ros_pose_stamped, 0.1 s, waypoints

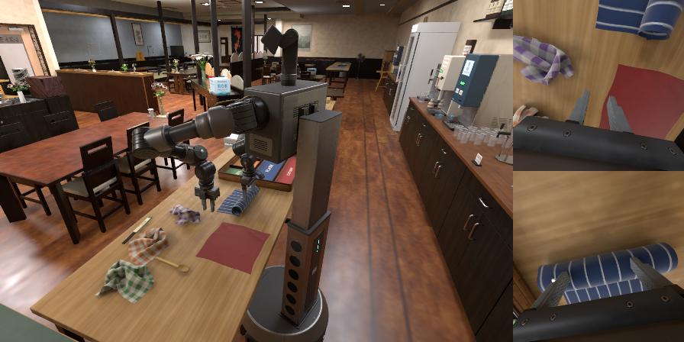R 280 -11 70, 0 1 -100, -34 94 1, 110. L 289 273 112, 0 0 -100, -94 -33 0, 33. Base. Camera -557 909 841, 58 -68 -45, -76 -65 0
right_pose: {position: {x: 0.2804, y: -0.0113, z: 0.0698}, orientation: {x: 0.173, y: -0.985, z: -0.004, w: 0.001}}
right_gripper: {position: 0.1100}
left_pose: {position: {x: 0.2889, y: 0.2732, z: 0.1125}, orientation: {x: -0.817, y: 0.577, z: 0.001, w: 0.002}}
left_gripper: {position: 0.0330}
base: {forward: 0.0000, left: 0.0000, turn_left: 0.000}

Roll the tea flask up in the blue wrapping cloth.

right_pose: {position: {x: 0.2972, y: -0.0072, z: 0.0686}, orientation: {x: 0.173, y: -0.985, z: -0.004, w: 0.000}}
left_pose: {position: {x: 0.2893, y: 0.2734, z: 0.1122}, orientation: {x: -0.818, y: 0.575, z: 0.000, w: -0.003}}
base: {forward: -0.0003, left: 0.0000, turn_left: 0.001}
